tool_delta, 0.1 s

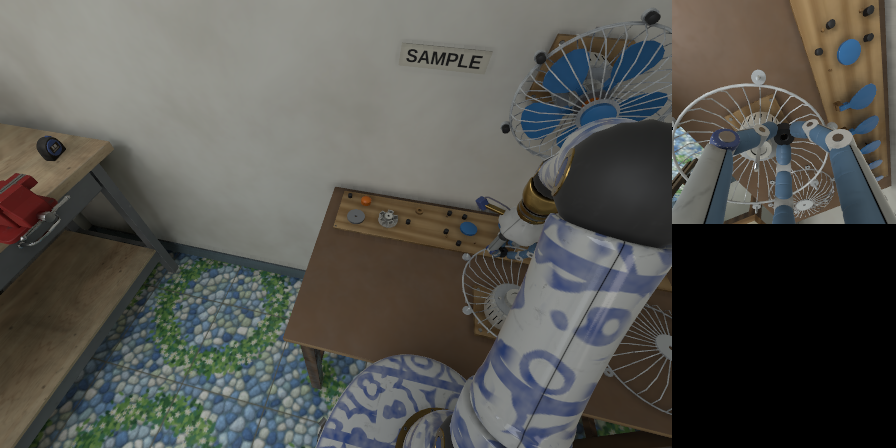R 394 605 406, 7 99 9, 92 -10 37, 18, tips 0 -17 146, 15 8 146, -15 9 146. Base. Camera 1548, 0 78 63, 100 0 0

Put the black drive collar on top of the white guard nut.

R442502494501499500485t500507497i489493494m511495495 B500500500
